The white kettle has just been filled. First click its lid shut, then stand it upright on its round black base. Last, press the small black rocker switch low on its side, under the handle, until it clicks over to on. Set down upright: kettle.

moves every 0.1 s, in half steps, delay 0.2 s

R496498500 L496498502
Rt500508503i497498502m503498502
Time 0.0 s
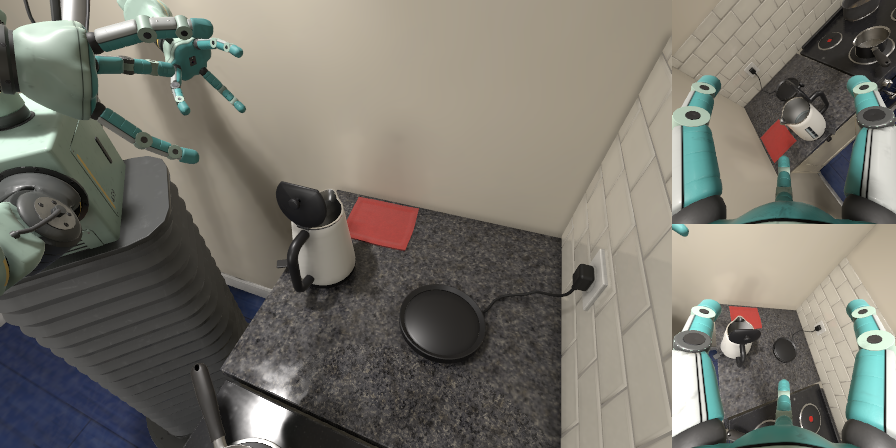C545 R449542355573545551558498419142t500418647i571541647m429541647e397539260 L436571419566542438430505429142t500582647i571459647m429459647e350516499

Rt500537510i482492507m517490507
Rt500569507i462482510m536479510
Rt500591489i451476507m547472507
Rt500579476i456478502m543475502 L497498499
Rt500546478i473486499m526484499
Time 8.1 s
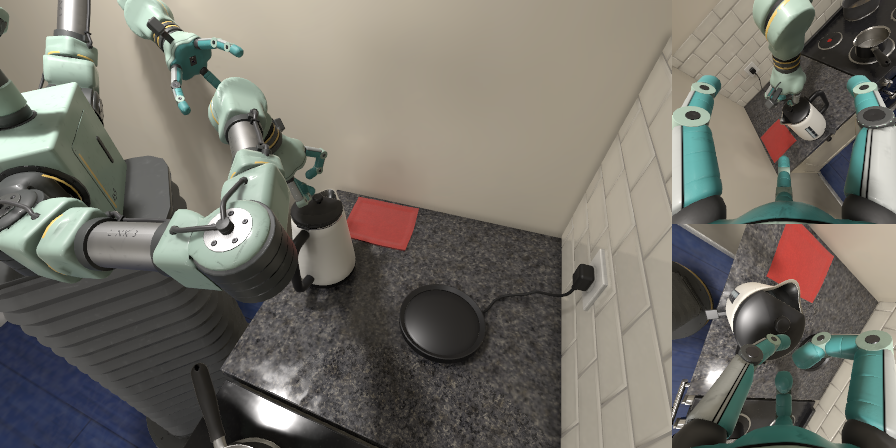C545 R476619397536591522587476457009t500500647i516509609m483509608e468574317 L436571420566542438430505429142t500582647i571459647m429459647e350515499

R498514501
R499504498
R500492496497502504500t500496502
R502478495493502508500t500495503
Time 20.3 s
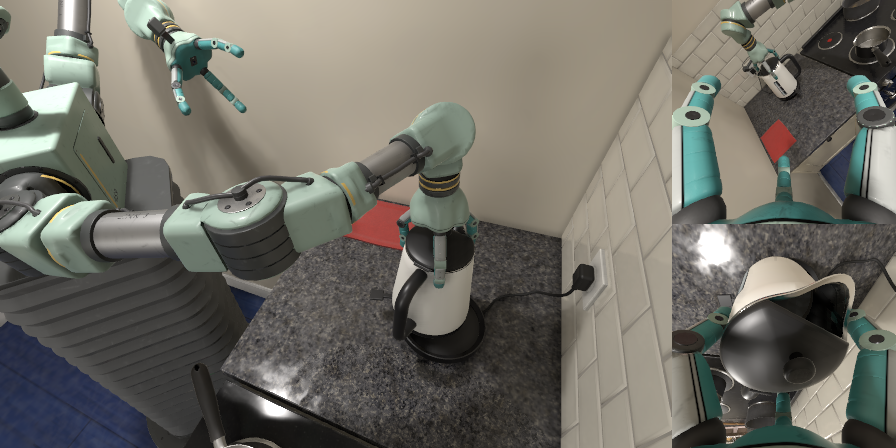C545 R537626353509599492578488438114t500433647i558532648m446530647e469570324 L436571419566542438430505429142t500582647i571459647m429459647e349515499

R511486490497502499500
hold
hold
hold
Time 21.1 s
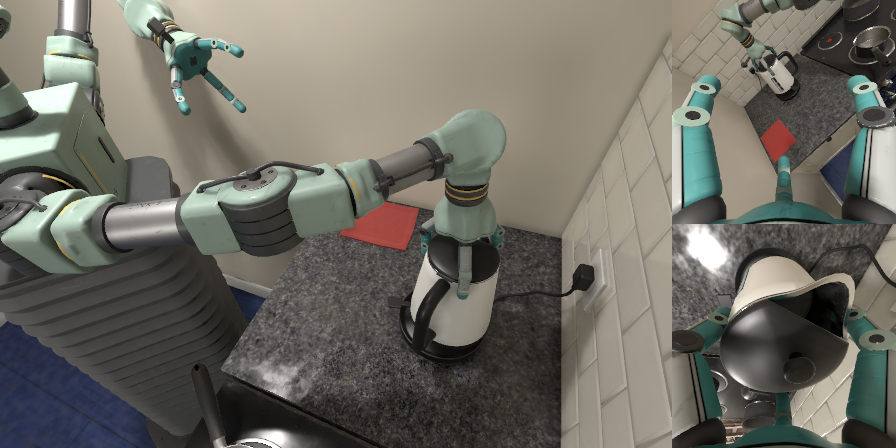C545 R543626349510599491576487436114t500432647i558532648m446530647e470571330 L436571419566542438430505429142t500582647i571459647m429459647e349515499

R483486502
hold
hold
hold
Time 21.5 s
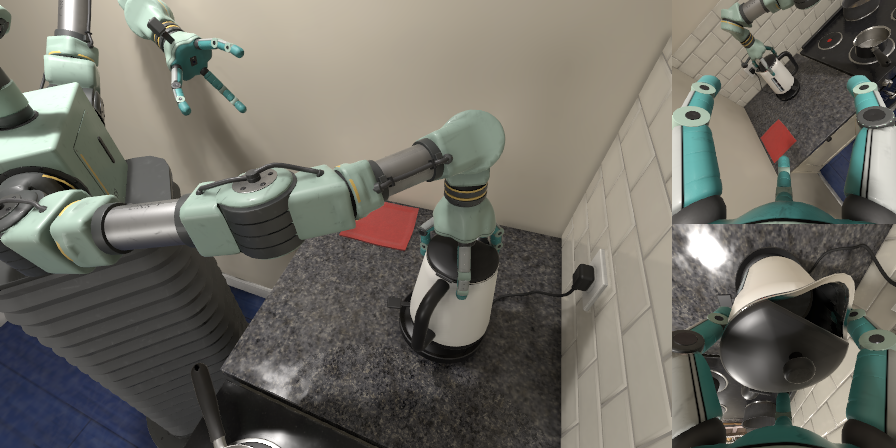C545 R542626349510599491576487436114t500432647i558532648m446529647e470571329 L436571419566542438430505429142t500582647i571459647m429459647e349515499

hold
R490494503
R489500506501500502500
R488510506
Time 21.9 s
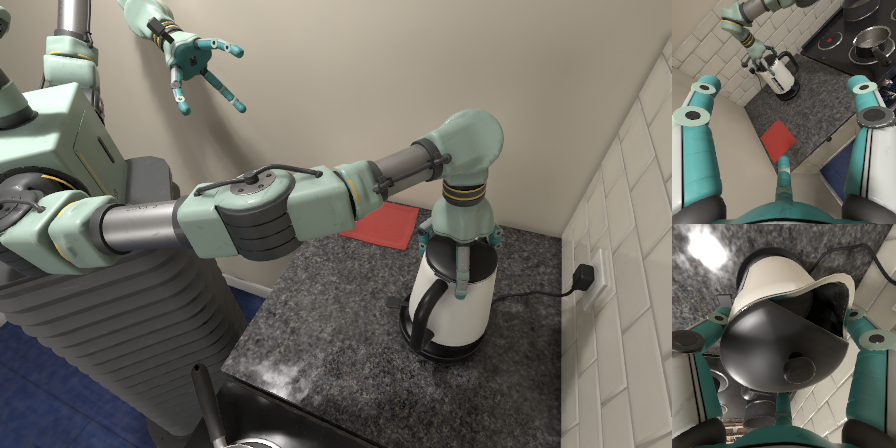C545 R542626349510599491576487436114t500432647i558532648m446530647e470571329 L436571419566542438430505429142t500582647i571459647m429459647e349515499

R488516506500500504500t500542496i455471491m545469487
R488520506
R488522506
R489516506
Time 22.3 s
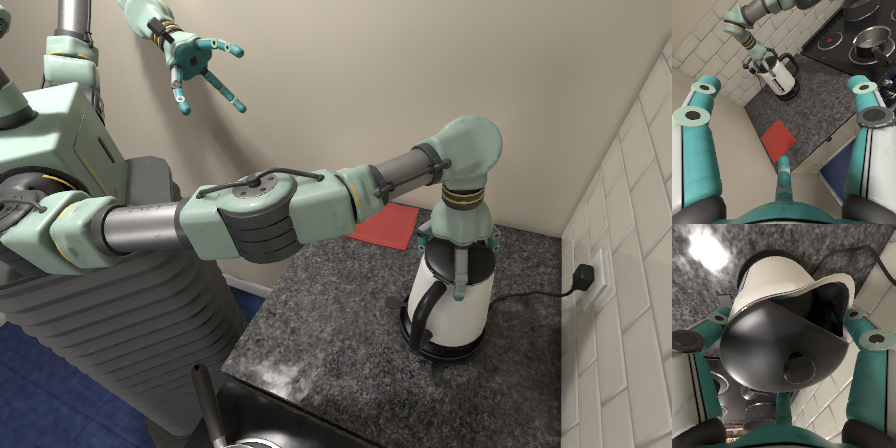C545 R542630350508599492576489436114t500432647i558532647m446529647e470573329 L436571419566542438430505429142t500582647i571459647m429459647e349515499

R490512503
R491506500
R491500500
hold
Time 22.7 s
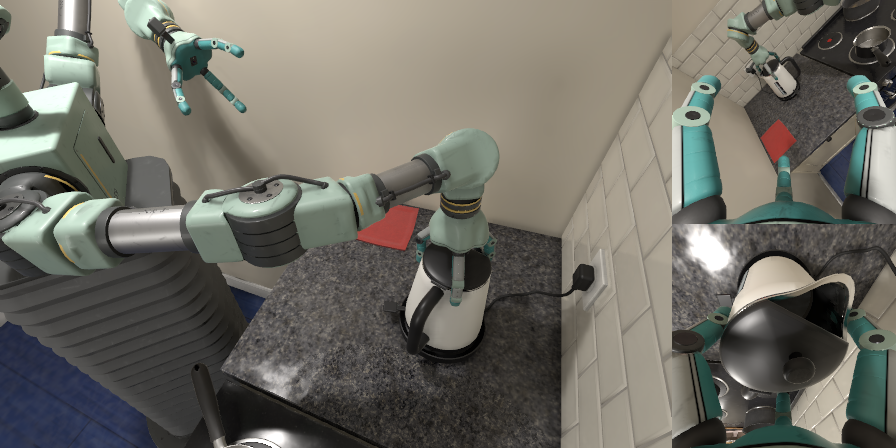C545 R542634351508599492576489436114t500432647i558532647m446529647e470575329 L436571419566542438430505429142t500582647i571459647m429459647e349515499

hold
hold
R491506500t500532500i466477497m535476494
R491504500t500511501i488492501m512492500
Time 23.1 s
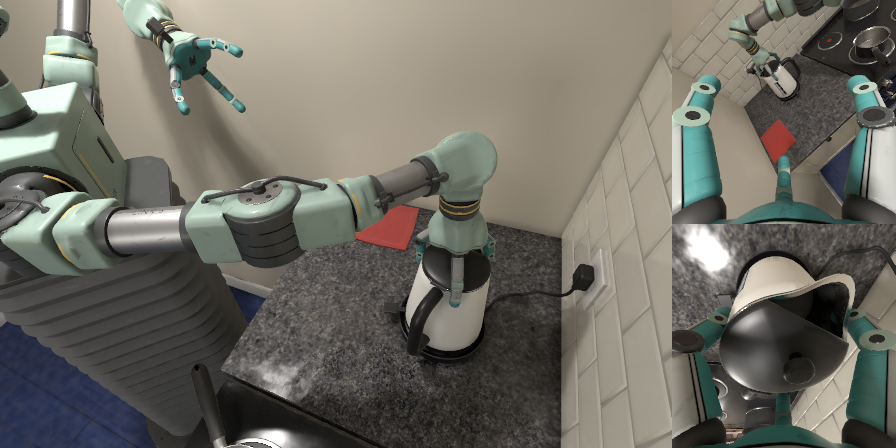C545 R542634351508599492576489436114t500432647i558532647m446529647e470576330 L436571419566542438430505429142t500582647i571459647m429459647e350515499

Rt500499500i501500500m499500500
Rt500498499i502501500m498501500
Rt500497500i502501501m497501501
Rt500496500i502501501m497501501
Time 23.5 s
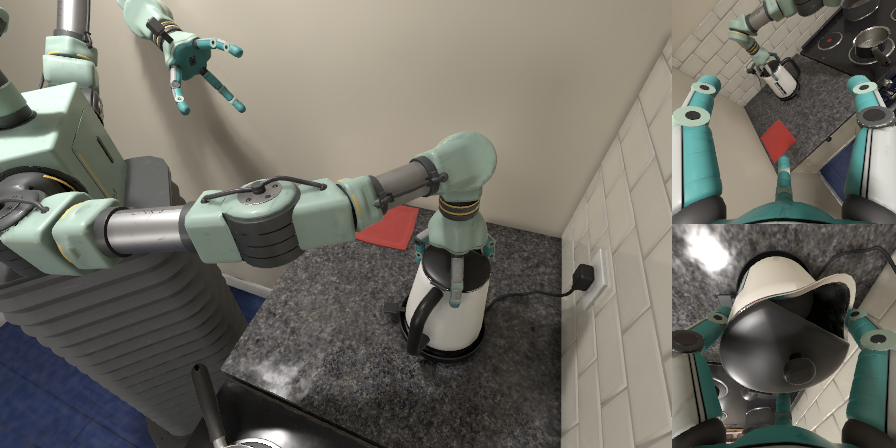C545 R542635351508599492576489436117t500431647i559533647m445530647e470576330 L435571419566542438430505429142t500582647i571459647m429459647e350515499

Rt500490500i510506500m489507500
Rt500486498i517510494m484510497
Rt500483494i522513488m479513492
Rt500481490i518511487m481512489
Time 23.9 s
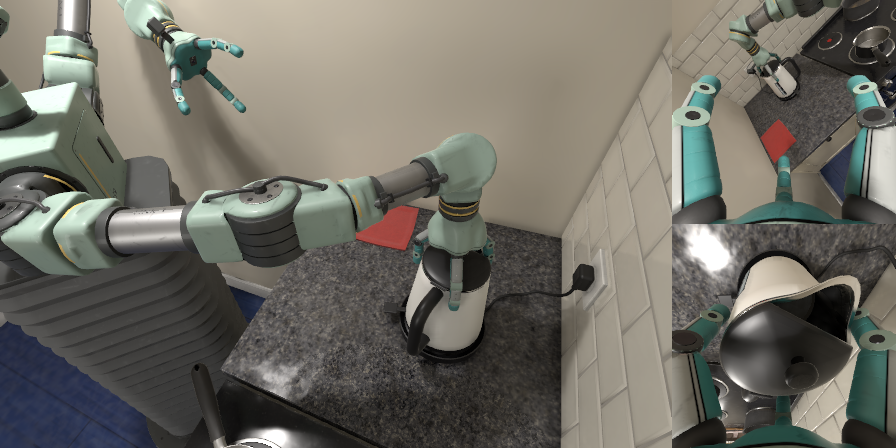C545 R541635351507599492576489436129t500425647i564536648m440533648e470576330 L436571419566542438430505429142t500582647i571459647m429459647e350515499

Ri510506492
Ri502502498
Rt500498498
hold
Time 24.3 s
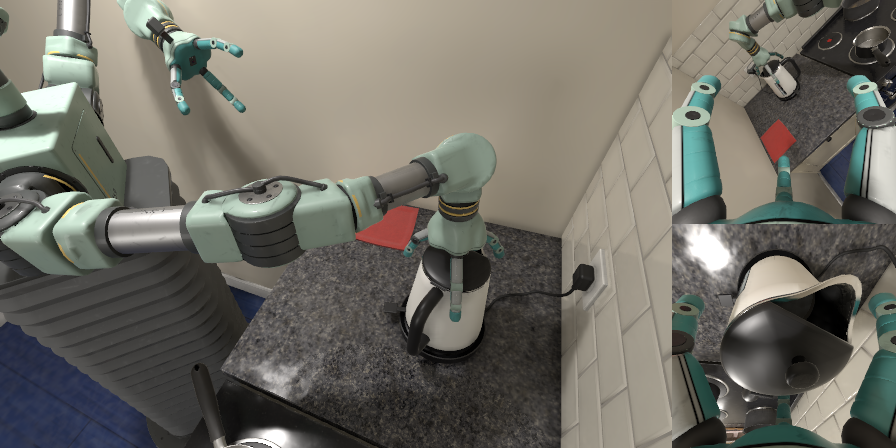C545 R541635351507599492576489436142t500404638i586549636m417547638e470576330 L436571419566542438430505429142t500582647i571459647m429459647e350515499

Rt500501500
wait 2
R495494498
hold
R495492498
R496492500
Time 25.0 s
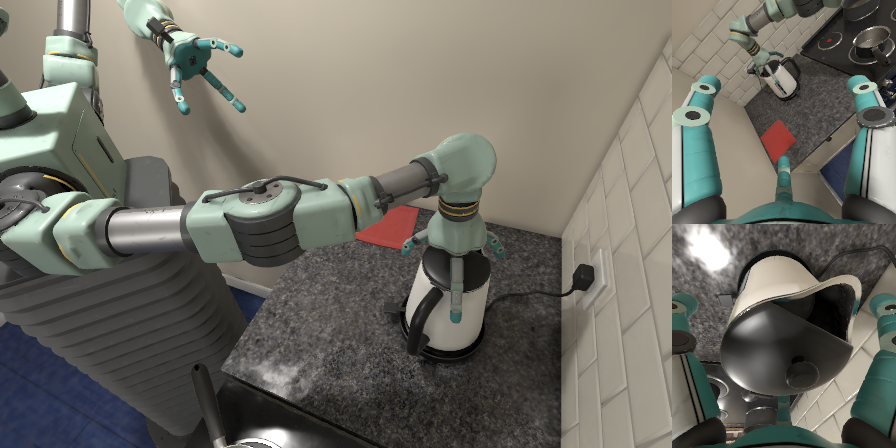C545 R541635351507599492576489436142t500402636i585549637m415549636e470576330 L436571419566542438430505429142t500582647i571459647m429459647e350515499

R496490500
hold
R494492501
R494492501
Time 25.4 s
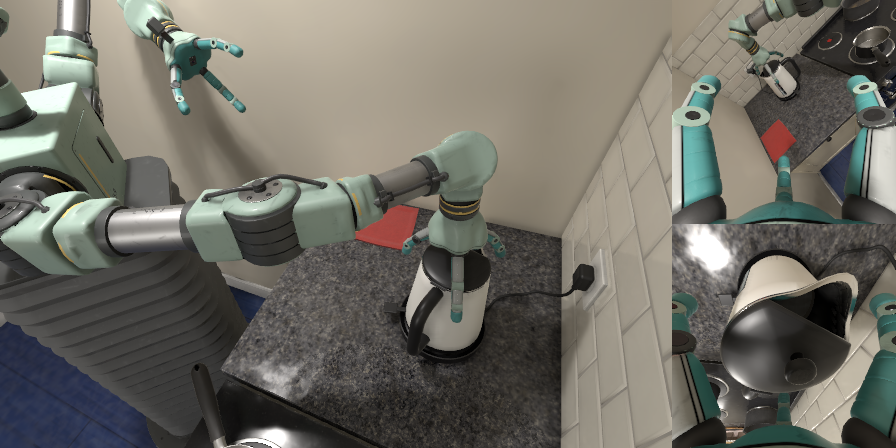C545 R541634350507599492576489436142t500402636i585549637m415549636e470576330 L436571419566542438430505429142t500582647i571459647m429459647e350515499

R491484500
R490476498
R486458498
R478444498502500499500
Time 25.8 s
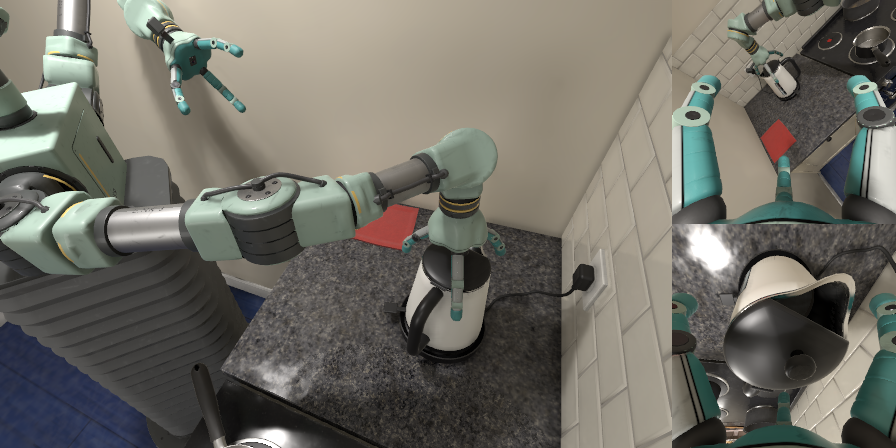C545 R541633351507599492576489436142t500402636i585549637m415549636e470574330 L436571419566542438430505429142t500582647i571459647m429459647e350515499

R469432500503498496500
R458428502503498492500e487468439
R443440503504496487500
R433452505506496481500
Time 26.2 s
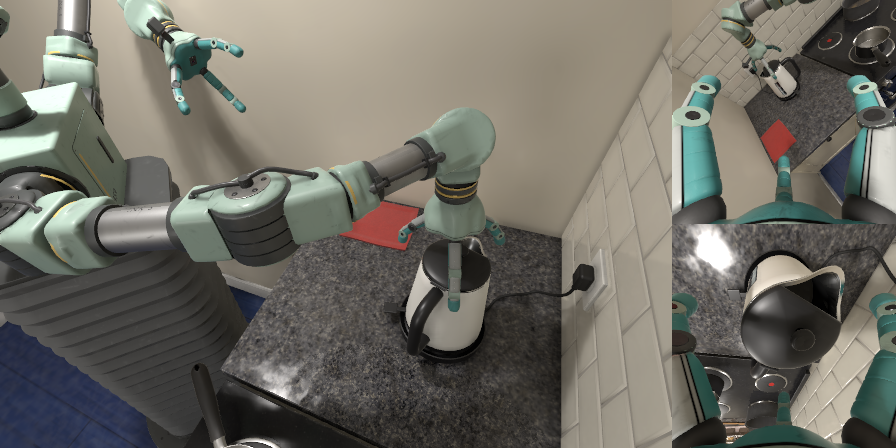C545 R537623351509599493576488437142t500402636i585549637m415549636e468568323 L436571419566542438430505429142t500582647i571459647m429459647e350515499

R420466507509496478500
R409472511510494472500
R398476512510494468500
R393476515512492467500
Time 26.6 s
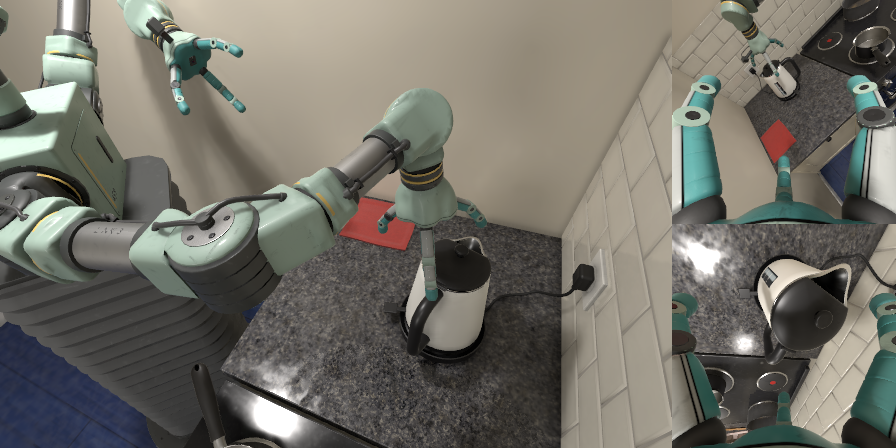C545 R526617352522598497576481438142t500402636i585549637m415549636e463567304 L436571419566542438430505429142t500582647i571459647m429459647e350515499

R393478515512492467500
R408482514510492472500
R431486511507494478500
R458492506
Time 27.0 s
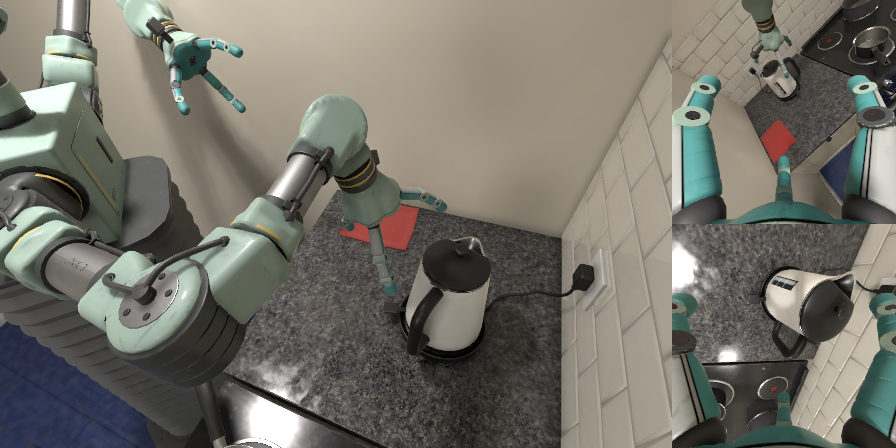C545 R510613354541591504574470439142t500402636i585549637m415549636e456569289 L436571419566542438430505429142t500582647i571459647m429459647e350515499

hold
R492496502502500499500
hold
hold
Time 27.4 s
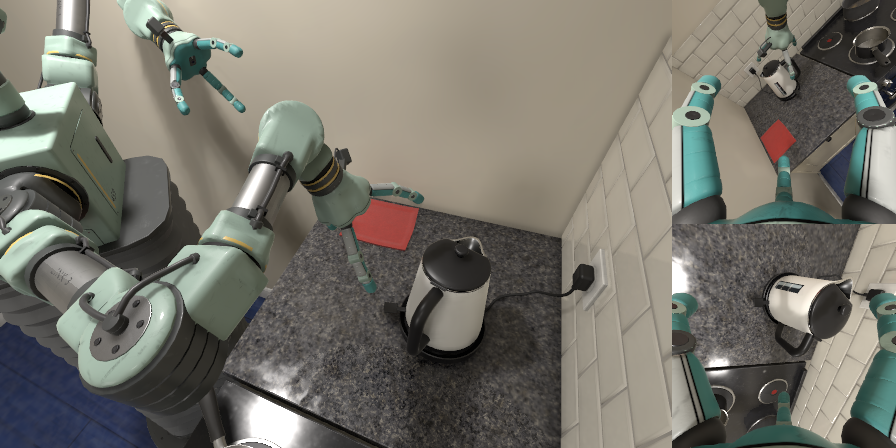C545 R506612355545589506573467440142t500402636i585549637m415549636e454570287 L436571419566542438430505429142t500582647i571459647m429459647e350515499

hold
R496498500
hold
R500500500
R503500501
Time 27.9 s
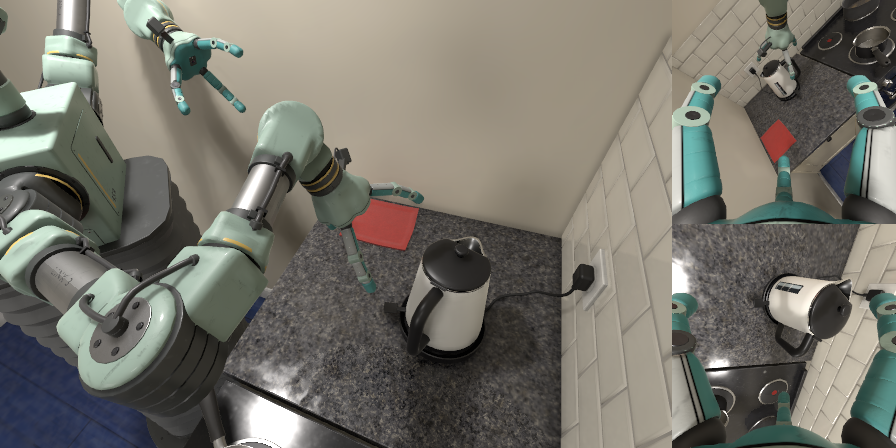C545 R505612355545589506573467440142t500402636i585549637m415549636e454570286 L436571419566542438430505429142t500582647i571459647m429459647e350515499

hold
hold
R498496501
hold
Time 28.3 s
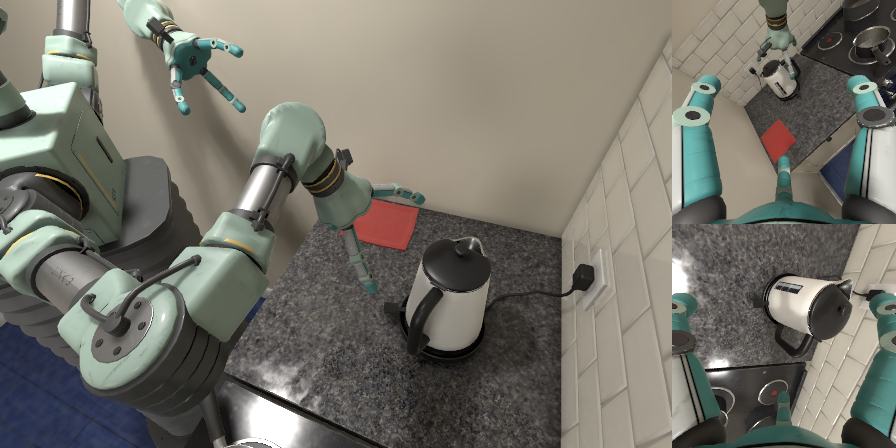C545 R506613355545589506573467440142t500402636i585549637m415549636e454570286 L436571419566542438430505429142t500582647i571459647m429459647e350515499

hold
Rt500503503i498499501m502499502
Rt500523513i487494509m512493509
Rt500556520i460480519m540476519
Rt500585513i437468517m554468519
Rt500599489i442470510m557466511
Rt500577476i465482503
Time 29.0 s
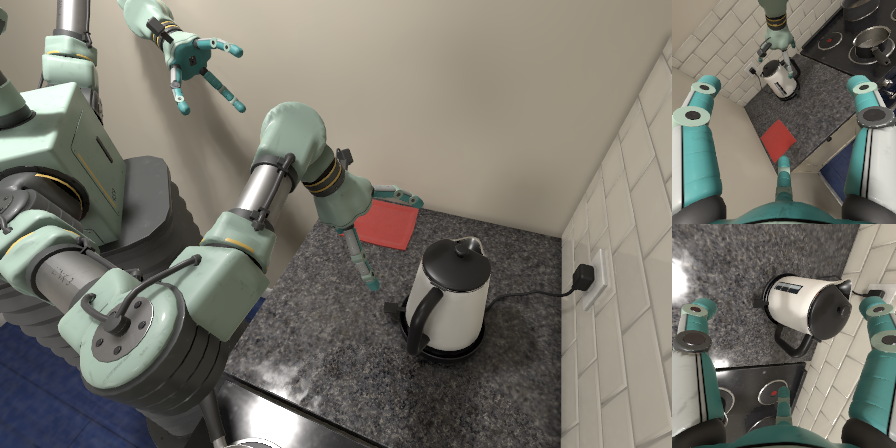C545 R506613355545589506573467440142t500425649i573543645m427542645e454570286 L436571419566542438430505429142t500582647i571459647m429459647e350515499

Rt500546476i485492500m521488499
Rt500513491i495497499m509495498
Rt500499500i491494493m511494492
Rt500485509i494493479m506497479
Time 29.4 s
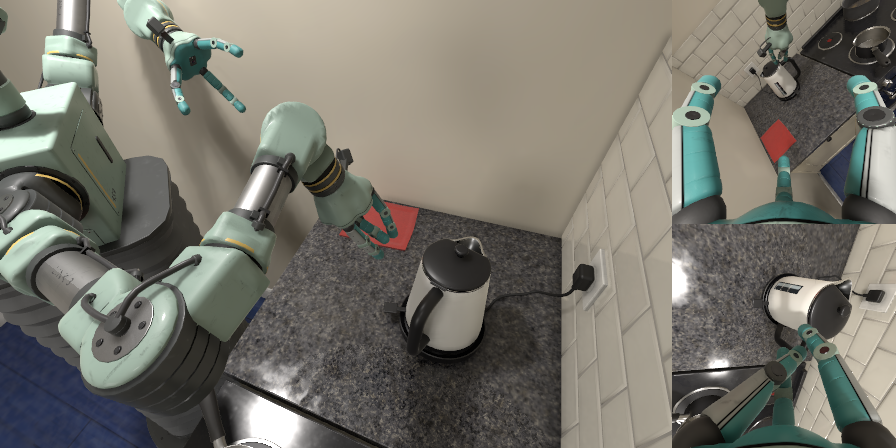C545 R506613355545589506573467440034t500527636i520516657m480510657e454570286 L436571419566542438430505429142t500582647i571459647m429459647e350515499

Rt500475512i498495463m501501463
Ri506500461m493505461
Rt500484507i505502474m492506472
Rt500489505i501503484m499504487
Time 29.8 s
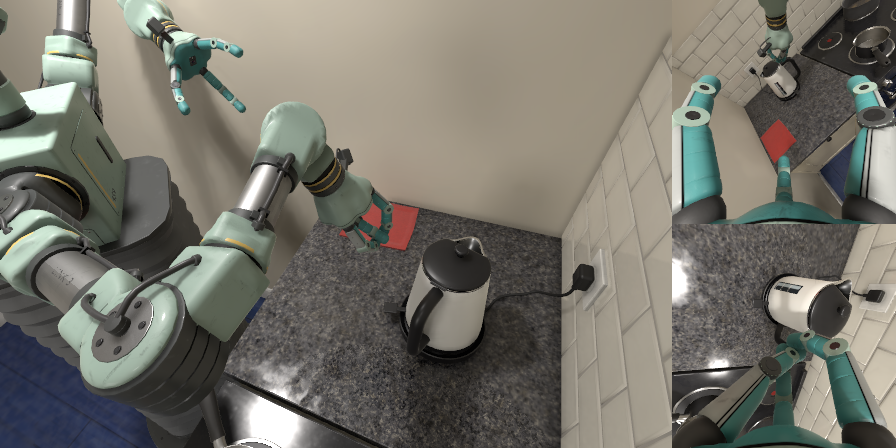C545 R506613355545589506573467440014t500519638i512506631m488504631e454570286 L436571419566542438430505429142t500582647i571459647m429459647e350515499

Rt500493502i503502495m498502495
Ri502502497
R497502499
R498514501
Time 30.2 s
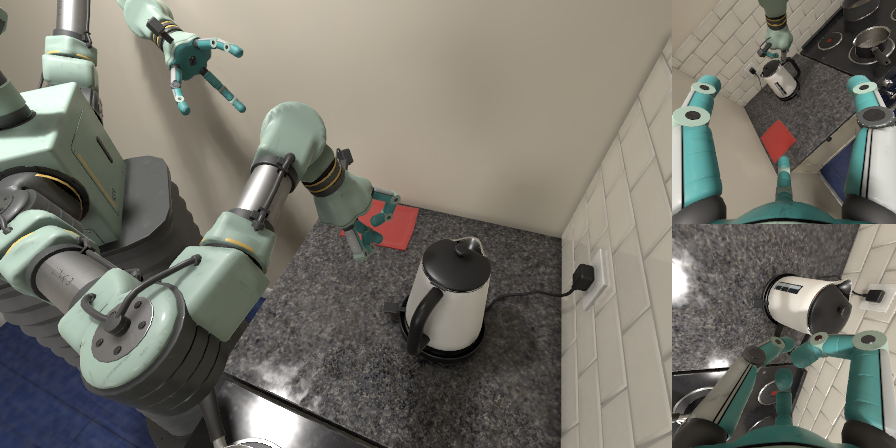C545 R506613355545589506573467440010t500504645i515509610m484509611e454570286 L436571419566542438430505429142t500582647i571459647m429459647e350515499

R499532503
R502558504
R505582504
R506608503
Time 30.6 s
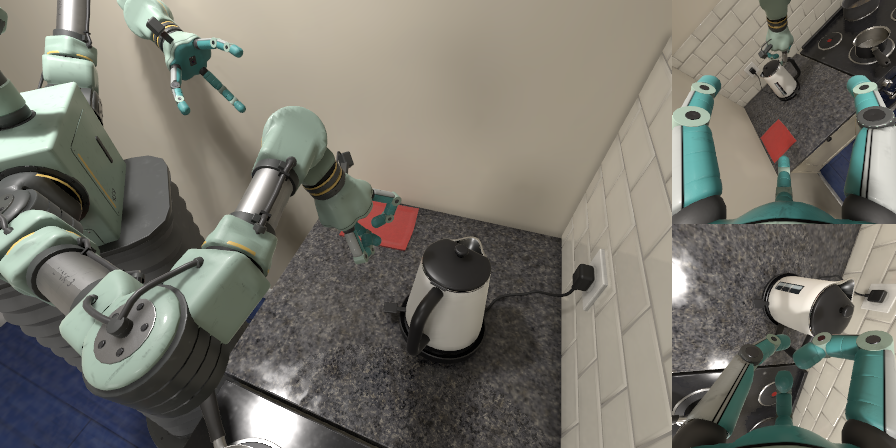C545 R506615355545589506573467440009t500500647i517510609m484509608e454571286 L436571419566542438430505429142t500582647i571459647m429459647e350515499

R507624505
R507632505
R509630504500500500500
R511624503
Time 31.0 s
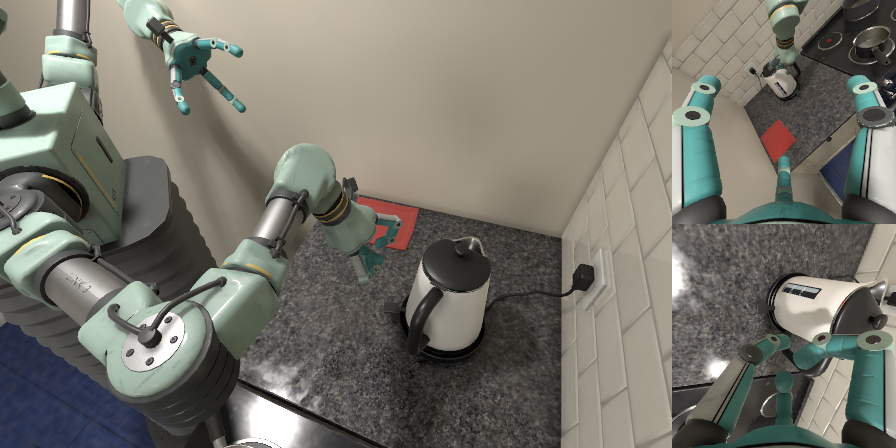C545 R508634356545589506573467440009t500500647i517510609m484509608e455582287 L436571419566542438430505429142t500582647i571459647m429459647e350515499

R512614501
R511602499
R511588499
R508570498
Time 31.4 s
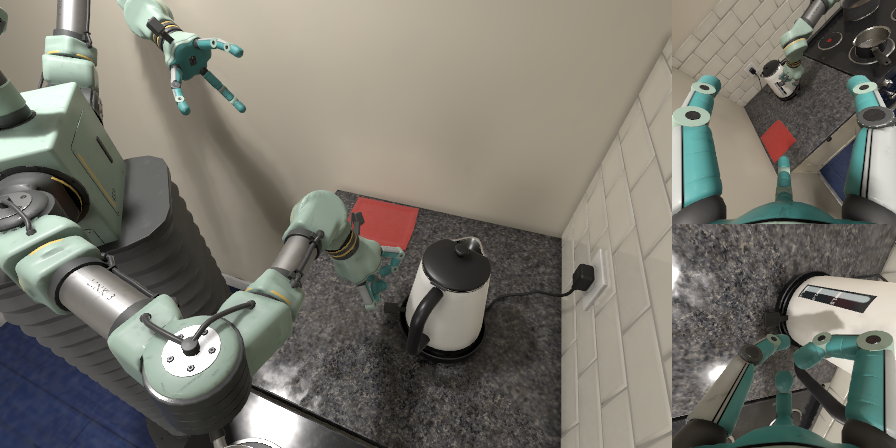C545 R510655356545589506573468440009t500500647i517510609m484509608e456591289 L436571419566542438430505429142t500582647i571459647m429459647e350515499

R504554498
R500540500
R498528501
R498520501
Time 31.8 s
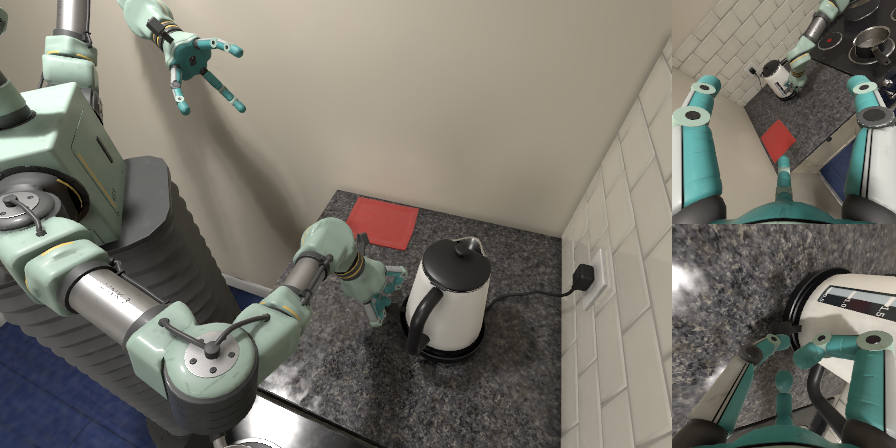C545 R512667356545589506573468440009t500500647i517510609m484509608e456597290 L436571419566542438430505429142t500582647i571459647m429459647e350515499

R498514501
hold
hold
R497498499
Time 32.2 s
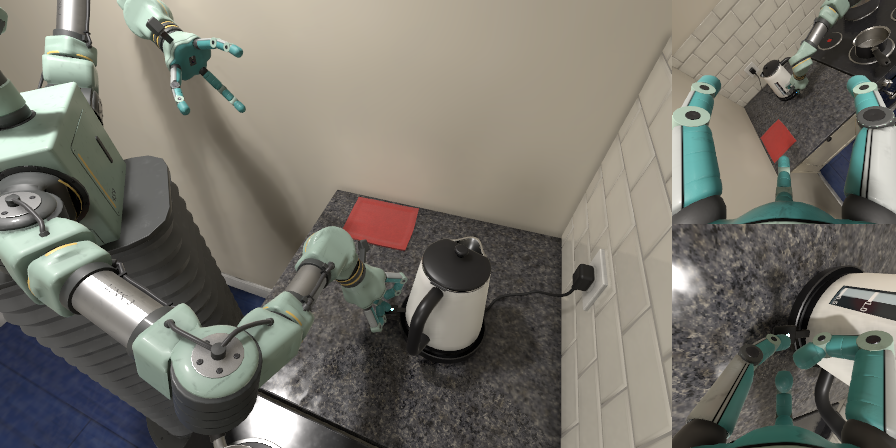C545 R512671356545589506573467440009t500500646i517510609m484509608e456598291 L436571419566542438430505429142t500582647i571459647m429459647e350515499

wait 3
R497492499
R496484500
R494470501
R488458502
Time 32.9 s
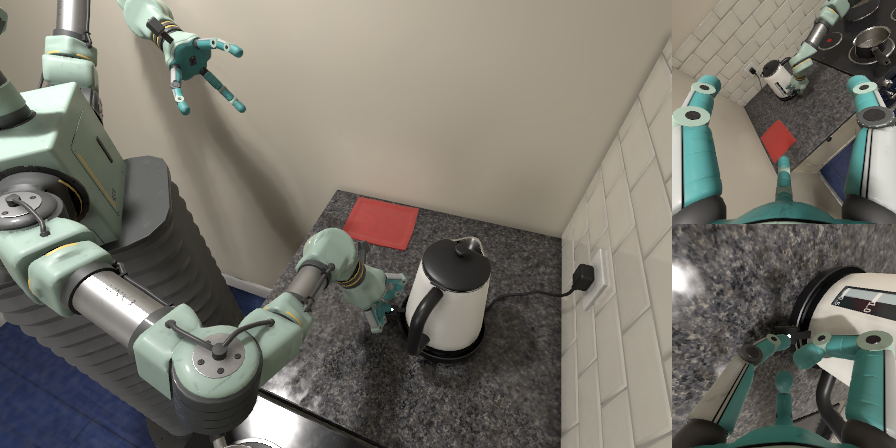C545 R512671356545589506573467440009t500500646i517510609m484509608e456598291 L436571419566542438430505429142t500582647i571459647m429459647e350515499

R475442504
R459432503
R444424504
R429422503
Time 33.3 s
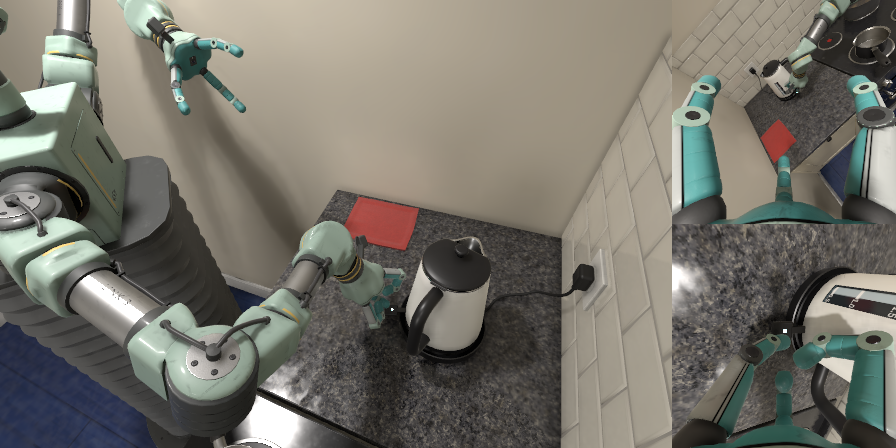C545 R510664356545589506573467440009t500500647i517510609m484509608e456595289 L436571419566542438430505429142t500582647i571459647m429459647e350515499

R421422505
R419424504
R426430505498500501500
R435440505
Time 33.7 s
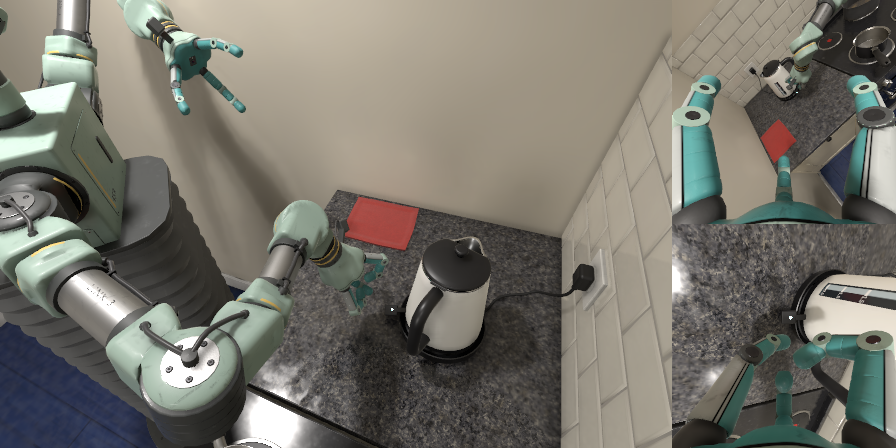C545 R499652357545589506573467440009t500500647i517510609m484509608e454589285 L436571419566542438430505429142t500582647i571459647m429459647e350515499

R450454503
R462468501
hold
R489490501
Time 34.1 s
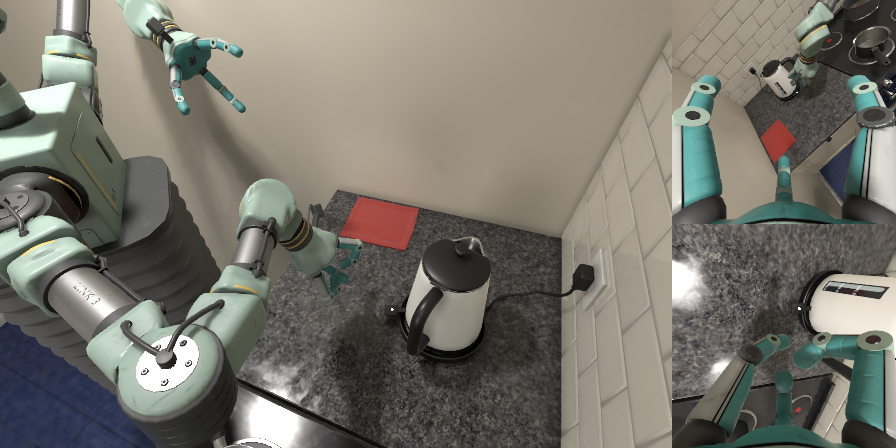C545 R490643357545589506573467440009t500500647i517510609m484509608e453585284 L436571419566542438430505429142t500582647i571459647m429459647e350515499

hold
hold
hold
hold
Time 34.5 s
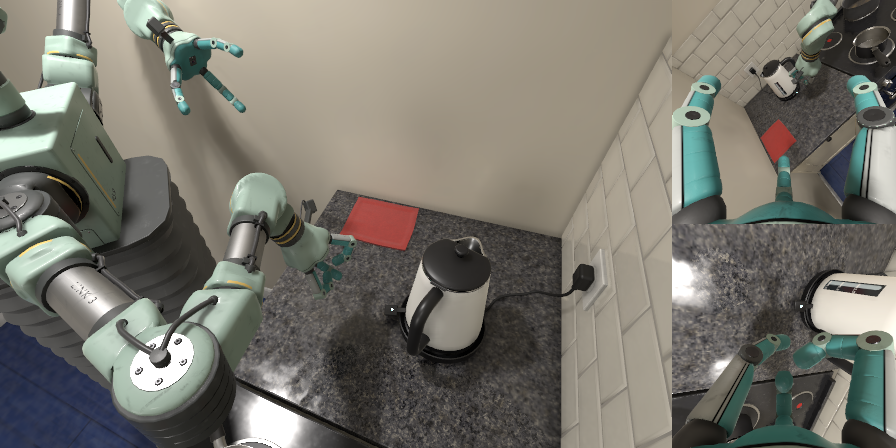C545 R487641357545589506573467440009t500500647i517510609m484509608e453584284 L436571419566542438430505429142t500582647i571459647m429459647e350515499

hold
hold
R498496501
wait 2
Rt500496502i501500504m499501504
Rt500476507i508504521m491505521
Rt500447508i529516537m471517537
Rt500436501i543525533m457525533
Rt500446495i545526517m454526517
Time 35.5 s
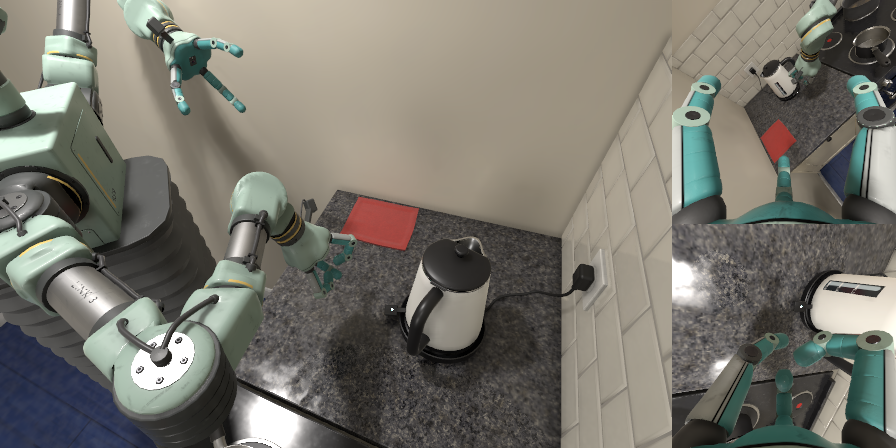C545 R487641357545589506573467440016t500493649i518510615m482510615e453584284 L436571419566542438430505429142t500582647i571459647m429459647e350515499

Rt500465492
Rt500483494i514508498
Rt500493497
hold
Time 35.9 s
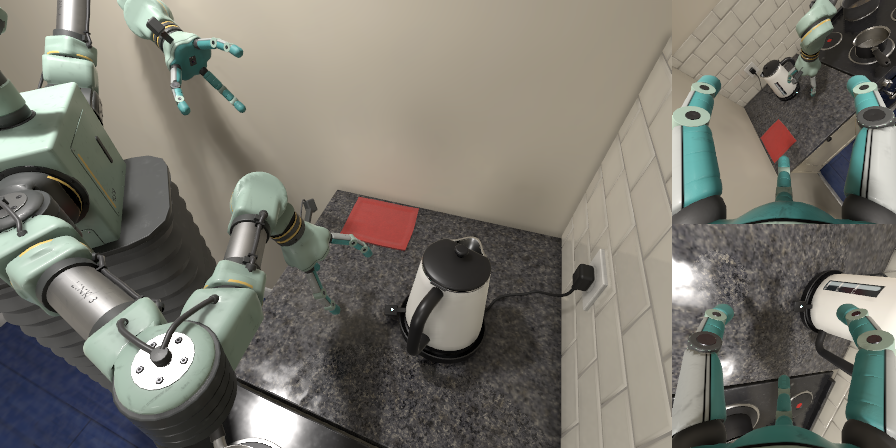C545 R487641357545589506573467440141t500422649i568539647m431539647e453584284 L436571419566542438430505429142t500582647i571459647m429459647e350515499

hold
hold
hold
hold
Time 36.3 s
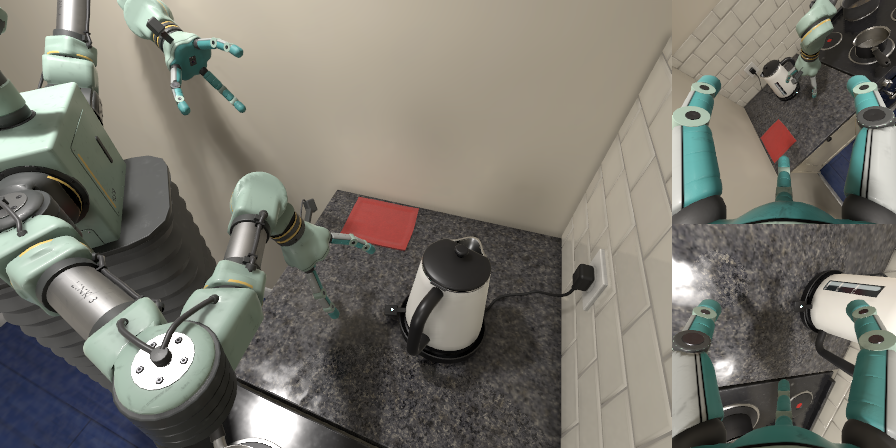C545 R487641357545589506573467440142t500418647i571541646m430540647e453584284 L436571419566542438430505429142t500582647i571459647m429459647e350515499

hold
hold
hold
hold
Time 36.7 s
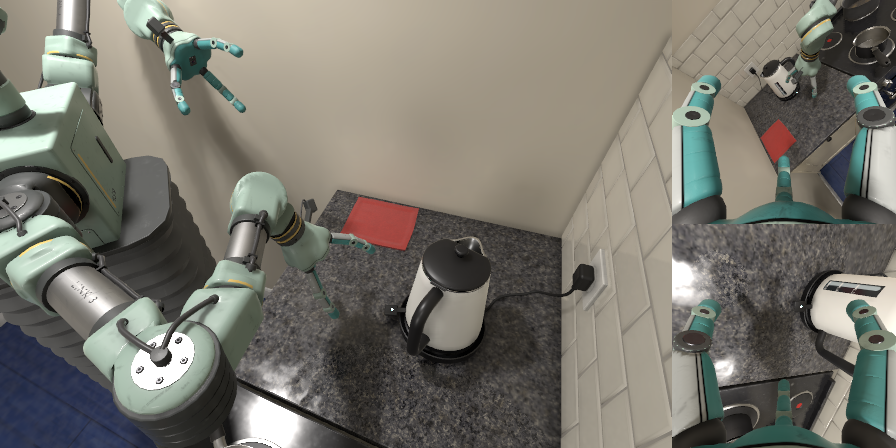C545 R487641357545589506573467440142t500418647i571541646m430541647e453584284 L436571419566542438430505429142t500582647i571459647m429459647e350515499

hold
hold
hold
hold
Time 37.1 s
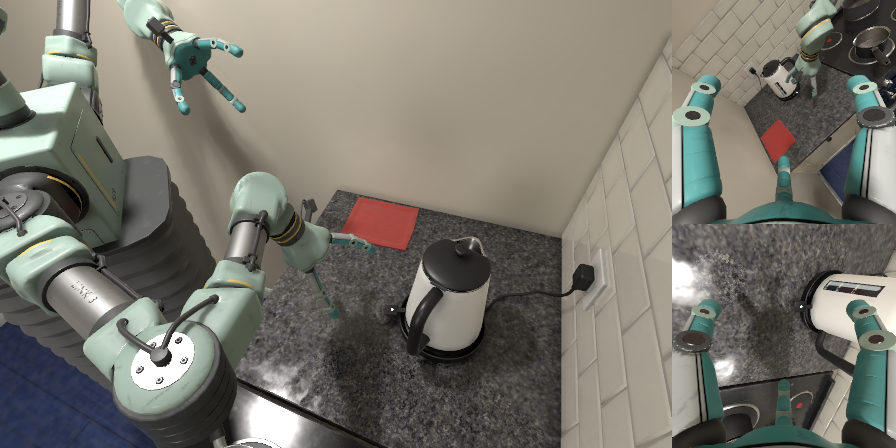C545 R487641357545589506573467440142t500418647i571541646m430541647e453584284 L436571419566542438430505429142t500582647i571459647m429459647e350515499

done
